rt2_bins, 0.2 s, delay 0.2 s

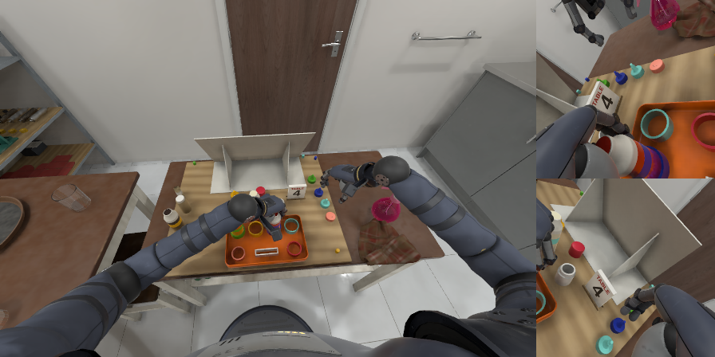R 486 -257 171, 0 0 -100, 91 42 0, 61, tips 15 9 124, 23 85 125, 6 85 125, -10 40 66, -21 39 59. L 445 -56 87, 3 0 -100, -64 77 -2, 41, tips 16 -16 124, 24 -73 125, 6 -72 126, -10 -43 56, -22 -41 51. Base. Camera 126 -8 701, 63 -6 -77, -9 -100 0

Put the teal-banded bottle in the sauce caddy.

0 134 165 127 128 128 137 88 128 128 128 128 128 128 128 129 128 128 128 128 128 128 128 129 139 154 128 128 130 96 128 133 128 128 121 128 128 121 128 128 129 131 128 129 130 128 128 128
